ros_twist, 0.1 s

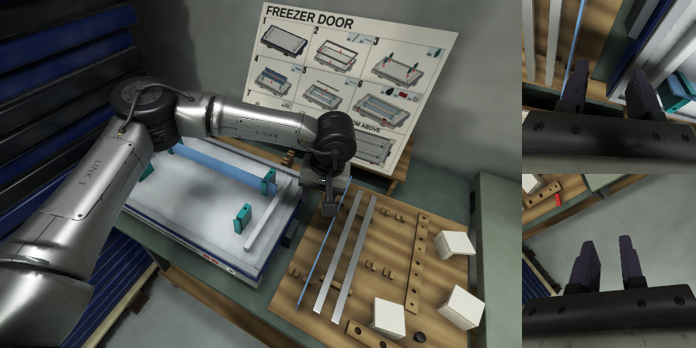R 303 -321 384, 39 0 -92, -1 -100 0, 25. L 559 198 157, 0 0 -100, -45 89 0, 44. Base. Head 44 48. Camera 217 54 620, 48 46 -74, 69 -72 0

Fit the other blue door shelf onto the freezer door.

right_twist: {linear: {x: 0.000, y: 0.000, z: 0.000}, angular: {x: 0.00, y: 0.00, z: 0.00}}
right_gripper: {position: 0.025}
left_twist: {linear: {x: 0.028, y: -0.101, z: -0.003}, angular: {x: 0.01, y: 0.01, z: -0.56}}
left_gripper: {position: 0.044}
cmd_vel: {linear: {x: 0.000, y: 0.000}, angular: {z: 0.00}}
head: {pan: 0.00, tilt: 0.00}
